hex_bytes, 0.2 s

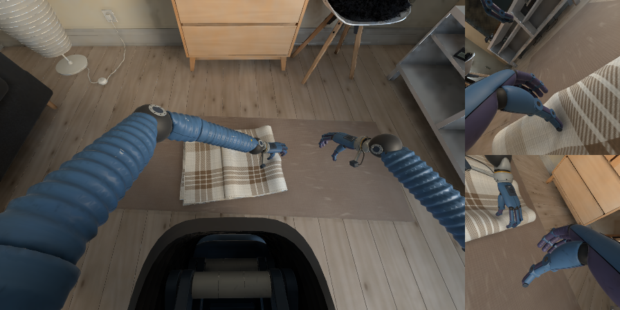R 472 719 345, 0 100 0, -51 0 86, 71, tips 15 -2 142, 23 84 142, 6 84 142, -10 85 137. L 260 902 405, 24 97 7, -93 25 -26, 67, tips 15 0 143, 23 -82 142, 6 -82 142, -11 -83 137. Camera 980, 0 91 42, 100 0 0

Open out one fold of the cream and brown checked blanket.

80580B80180080080063E8008008008008008008008008008008008008027EE7BE8008008006AB8047F1806800800800800800800800800800
